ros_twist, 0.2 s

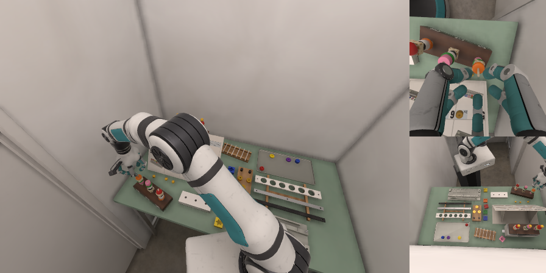R 516 450 184, 0 0 -100, 97 23 0, 40, tips 0 -28 147, 26 -8 147, 16 22 146, -16 22 146, -26 -8 146. Base. Camera 22 179 877, 69 -10 -72, -14 -99 0

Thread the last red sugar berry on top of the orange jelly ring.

twist: {linear: {x: -0.016, y: -0.046, z: -0.001}, angular: {x: 0.00, y: 0.00, z: 0.00}}
gripper: {position: 0.032}
thumb: {thumb_x: 0.000, thumb_y: 0.026, thumb_z: 0.000}
index: {index_x: -0.025, index_y: 0.009, index_z: 0.000}
middle: {middle_x: -0.010, middle_y: -0.014, middle_z: 0.000}
ring: {ring_x: 0.012, ring_y: -0.015, ring_z: 0.000}
little: {little_x: 0.017, little_y: 0.003, little_z: -0.001}
cmd_vel: {linear: {x: 0.000, y: 0.000}, angular: {z: 0.00}}
